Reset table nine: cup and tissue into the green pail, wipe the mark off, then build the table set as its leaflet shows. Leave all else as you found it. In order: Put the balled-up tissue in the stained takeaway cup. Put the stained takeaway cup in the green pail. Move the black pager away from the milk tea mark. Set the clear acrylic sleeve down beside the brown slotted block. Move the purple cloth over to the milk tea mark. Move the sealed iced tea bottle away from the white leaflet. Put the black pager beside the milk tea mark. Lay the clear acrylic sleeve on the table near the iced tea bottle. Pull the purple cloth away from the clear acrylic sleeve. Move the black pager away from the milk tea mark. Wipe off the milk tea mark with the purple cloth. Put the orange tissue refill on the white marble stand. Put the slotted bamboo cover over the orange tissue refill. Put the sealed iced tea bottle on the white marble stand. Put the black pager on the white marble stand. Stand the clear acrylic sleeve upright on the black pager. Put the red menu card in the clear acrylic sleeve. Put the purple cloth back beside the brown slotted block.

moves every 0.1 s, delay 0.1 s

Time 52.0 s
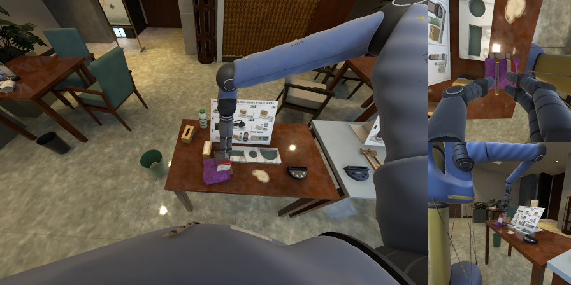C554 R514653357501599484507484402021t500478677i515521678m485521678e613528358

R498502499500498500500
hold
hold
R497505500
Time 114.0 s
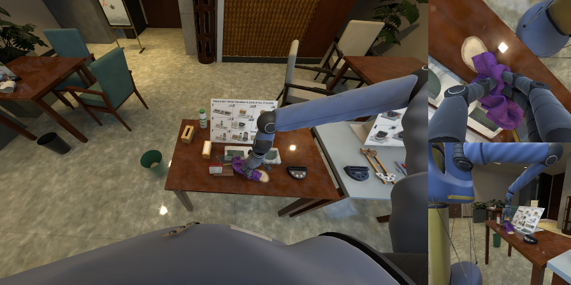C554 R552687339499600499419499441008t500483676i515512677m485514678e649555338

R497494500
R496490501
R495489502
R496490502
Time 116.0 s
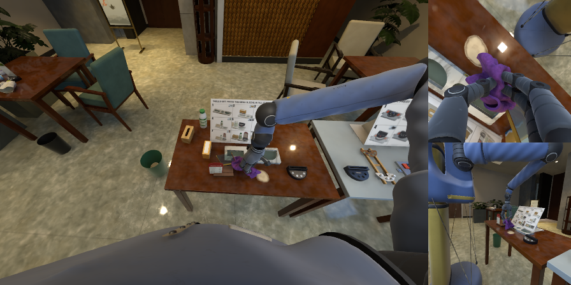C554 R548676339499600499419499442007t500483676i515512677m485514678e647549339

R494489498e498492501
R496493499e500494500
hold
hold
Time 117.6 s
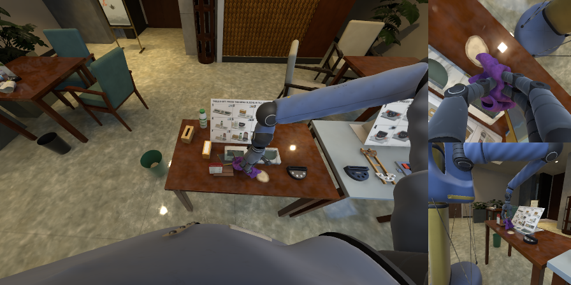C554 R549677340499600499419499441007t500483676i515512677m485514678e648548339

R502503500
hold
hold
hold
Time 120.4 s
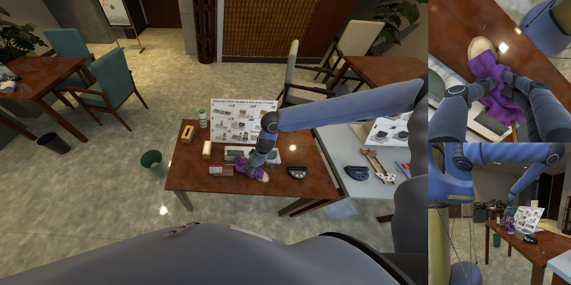C554 R556689342499600499419499441007t500483676i515512677m485514678e653556334

hold
R500504498
R501510497
R502512497
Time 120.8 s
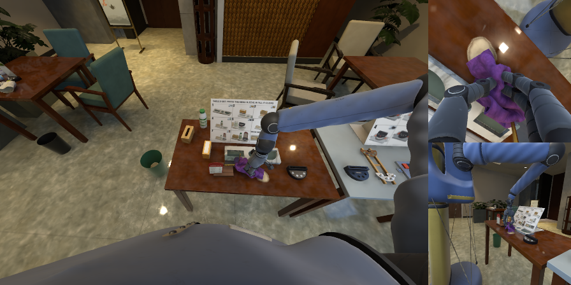C554 R557691342499600499419499441007t500483676i515512677m485514678e653557334

R502510498
R501506498
hold
hold
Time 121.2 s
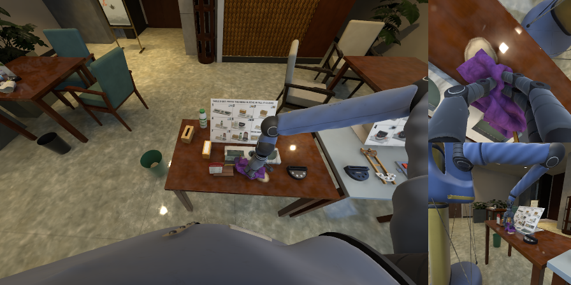C554 R557695341499600499419499441007t500483676i515512677m485514678e653560333

hold
Rt500517492i500488495m500486494
Rt500503497i500502499m500500498
Rt500486501i500518501m500516500
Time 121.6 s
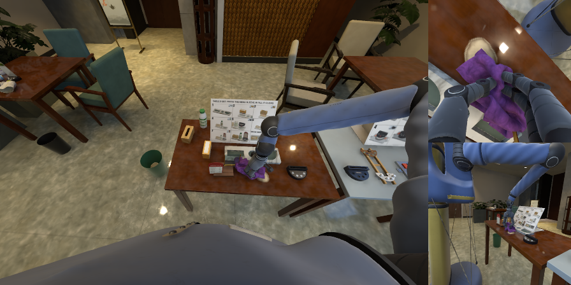C554 R557695341499600499419499441008t500482676i515512677m485514678e654560333

Rt500481501i500523501m500521500
Rt500480501i500523501m500520500
Rt500489500i500511500m500511500
Rt500497500m500503500
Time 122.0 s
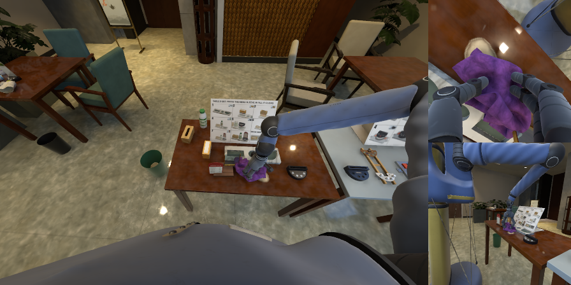C554 R557695341499600499419499441049t500463676i515535678m485535678e654560333

Rt500501500i500499500
R499494500t500503500i500498500m500498500
R499486500t500507499i500495499m500495499
R499479499t500509498i500493499m500493499
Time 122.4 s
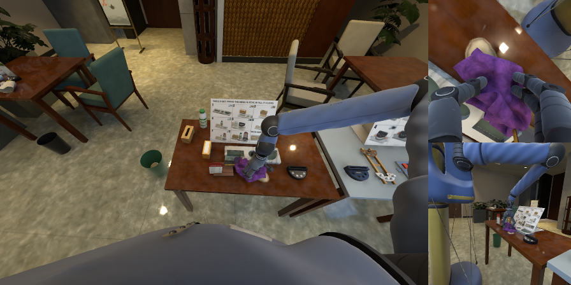C554 R557693341499600499419499441049t500463676i515535678m485535678e654560333

R499476499t500499500i500501500m500501500e505483497
R499474499t500495501e505481497
R498474500
R498477500
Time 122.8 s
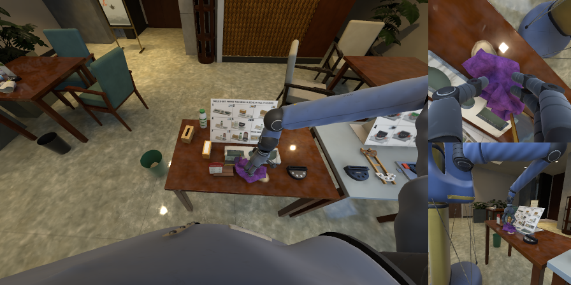C554 R558683341499600500419499441047t500464676i515534678m485534677e655553333

R499481499
R500486499
R499493500
hold
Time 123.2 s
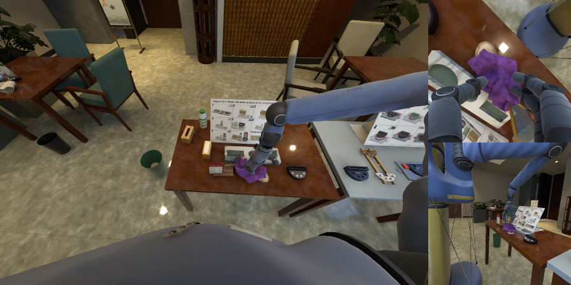C554 R558677341499600499419499442049t500463676i515535678m485535678e656548332

R498499499
hold
R500499499500496500500t500505500i500496500m500496500
R503499501500489500500
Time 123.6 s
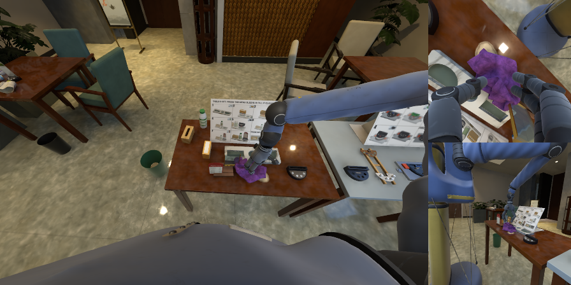C554 R557677341499600499419499441049t500463676i515535678m485535678e656548332

R506500502499482501500e508497492
R508500503499475501500t500504500i500496500m500496500e509495491
R510500504499470500500t500504500i500496500m500496500
R511500504498467500500t500504500
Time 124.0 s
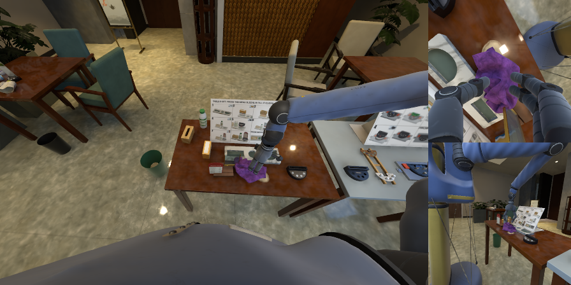C554 R561677343499600498442497419038t500469676i515530678m485530678e657546330

R511500504498467500500t500504500i500496500m500496500
R511500504499467501500t500504500i500496500e506496493
R511500504499466501500t500504500m500496500e504493495
R511501504498466500500t500504500i500496500m500496500
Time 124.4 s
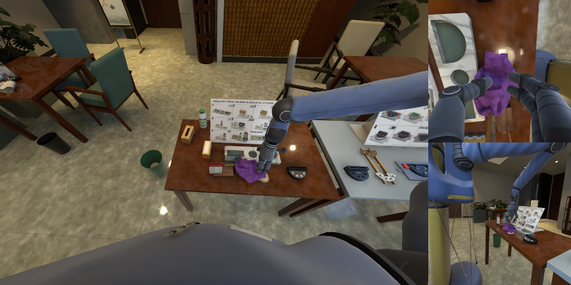C554 R566678345500600495489495401029t500474676i515526677m485526677e660545328

R510502504498467500500t500504501i500496501m500496501
R510504504499467500500t500504501m500496501
R511505504499467499500t500505500i500496500m500496500
R511506504499467498500t500506500i500495500m500495500e496497504
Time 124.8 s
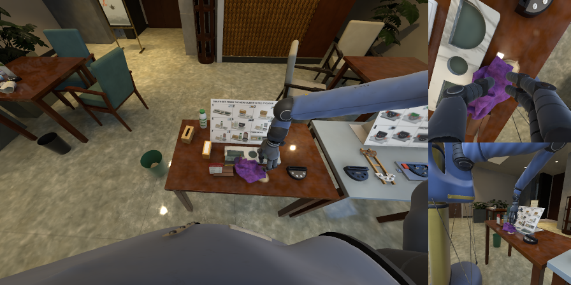C554 R571680347503600493539492408020t500479677i515522678m485522678e660544327

R510507504499466498500t500506500i500494500m500494500e495496505
R510508504499466498500t500505500i500495500m500495500e496499504
R510508503499467498500t500506500i500495500m500495500e497501503
R511508503499467498500t500506500i500494500m500494500e498501502
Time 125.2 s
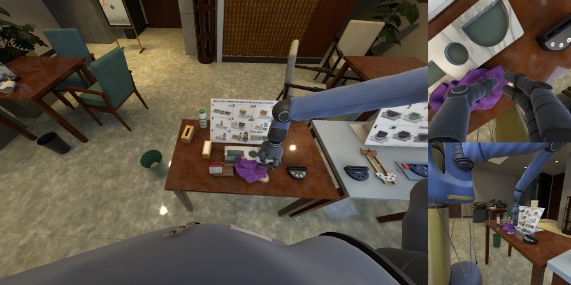C554 R576683349509599494579489440007t500486677i515516678m485516678e657542330

R510508503499468498500t500505500i500495500m500495500e502504499
R509508503499470499500i500494500m500494500e508516493
R508507502499475499500t500502499i500499499m500499499e509516492
R506504502500482499500t500507497i500495498m500495498e504508496
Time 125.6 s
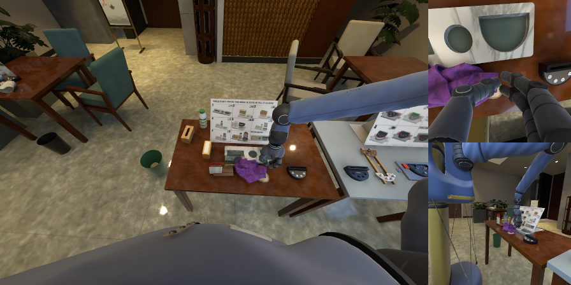C554 R581687351513599497598487482000t500491677i515510678m485509678e658545330

R503501500500489499500t500514493i500490495m500490495e502502498
Rt500520489i500484493m500484493
Rt500519489i500484493m500484493
hold
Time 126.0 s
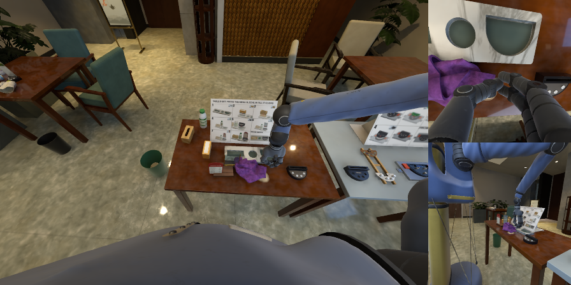C554 R583688351514599499599486496000t500497674i515506676m485506676e659546329

Rt500517490
R498503497
R496509494501499500500
R496513493
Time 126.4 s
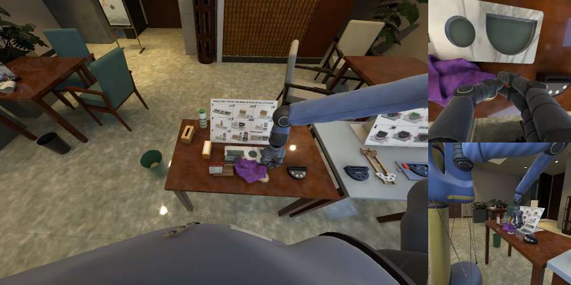C554 R582690351514599499599486496000t500497674i515505676m485505676e658546329

R497513494
R498511496
R498510498
R499509499
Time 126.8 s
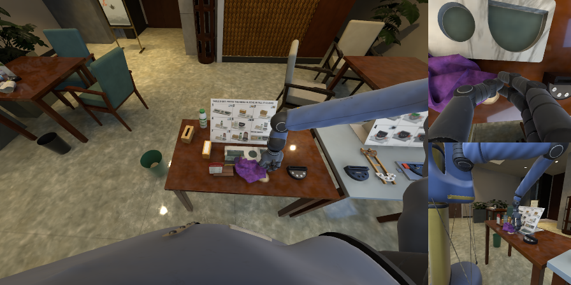C554 R582695349514599500599486497000t500497674i515505676m485505676e658551330

R499509499t500518490
R499507499
hold
hold
